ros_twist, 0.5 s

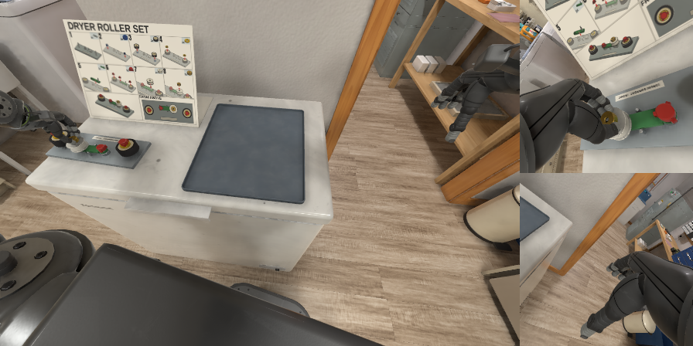R 498 -212 1093, 0 0 -100, 100 0 0, 81, tips 13 -10 103, 18 89 104, 3 89 105, -11 90 102, -24 88 86. L 356 679 916, -2 -1 -100, -84 -53 3, 17, tips 15 -26 103, 19 -55 104, 5 -58 105, -8 -34 53, -17 -32 48. Base. Camera 122 23 1317, 56 18 -81, 30 -95 0

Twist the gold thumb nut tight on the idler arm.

right_twist: {linear: {x: 0.000, y: -0.001, z: 0.000}, angular: {x: 0.00, y: 0.00, z: 0.00}}
right_gripper: {position: 0.081}
right_thumb: {thumb_x: 0.000, thumb_y: 0.000, thumb_z: 0.000}
right_index: {index_x: 0.000, index_y: 0.000, index_z: 0.000}
right_middle: {middle_x: 0.000, middle_y: 0.000, middle_z: 0.000}
right_ring: {ring_x: 0.000, ring_y: 0.000, ring_z: 0.000}
right_little: {little_x: 0.000, little_y: 0.000, little_z: 0.000}
left_twist: {linear: {x: 0.001, y: 0.001, z: -0.003}, angular: {x: 0.00, y: -0.02, z: -1.45}}
left_gripper: {position: 0.001}
left_thumb: {thumb_x: -0.002, thumb_y: -0.011, thumb_z: -0.005}
left_index: {index_x: 0.000, index_y: 0.005, index_z: -0.002}
left_middle: {middle_x: 0.000, middle_y: 0.005, middle_z: -0.003}
left_ring: {ring_x: -0.001, ring_y: -0.001, ring_z: -0.007}
left_little: {little_x: 0.000, little_y: -0.001, little_z: -0.007}
cmd_vel: {linear: {x: 0.000, y: 0.000}, angular: {z: 0.000}}
